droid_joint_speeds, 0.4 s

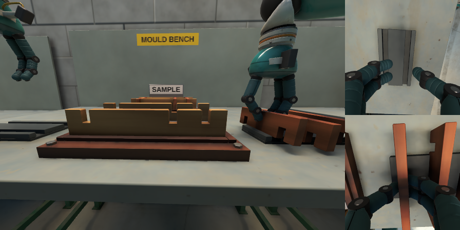R joints 100 74 -59 114 -84 96 -25, 468 -210 54, 0 0 -100, 0 -100 0, 7, tips 0 -12 145, 12 13 146, -12 13 146. L joints 106 99 -61 103 -73 102 -147, 457 395 153, 0 0 -100, -100 0 0, 31, tips 0 25 145, 12 -24 147, -12 -24 147. Torso joints 383. Base. Camera 188 3 111, 98 3 -20, 3 -100 0

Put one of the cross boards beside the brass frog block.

[0.35, -0.21, 0.09, -0.18, 0.24, 0.33, 0.16, 1.00, 0.000, 0.000, 0.000, 0.000, 0.000, 0.000, 0.000, 0.000, 0.000, 0.00, 0.00, 0.00, -0.01, 0.00, 0.00, 0.00, 0.75, 0.000, 0.000, 0.000, 0.000, 0.000, 0.000, 0.000, 0.000, 0.000, 0.000, 0.000, 0.000, 0.000]
